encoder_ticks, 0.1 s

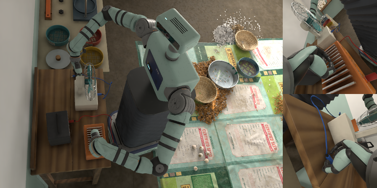R joints 32 64 -52 91 119 -55 -76, 433 -278 2, 25 2 -97, -12 99 -1, 14, tips 13 21 90, 14 58 91, 5 37 62. L joints 41 55 -40 98 120 -84 -29, 440 182 112, -4 1 -100, 0 100 1, 0, tips 15 -32 89, 16 -46 89, 5 -36 61. Torso joints 310. Base. Camera 609 563 1469, -32 -36 -87, -92 34 20
2416,2774,1456,3089,3403,1422,1183,14,13,21,90,14,58,91,5,37,62,2520,2670,1588,3161,3408,1091,1718,0,15,-32,89,16,-46,89,5,-36,61,310,0,0,2048

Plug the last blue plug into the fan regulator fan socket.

2413,2769,1458,3082,3408,1422,1175,8,14,25,90,14,53,91,5,37,63,2518,2668,1587,3159,3405,1092,1717,0,15,-30,90,15,-49,91,5,-36,61,310,0,0,2048
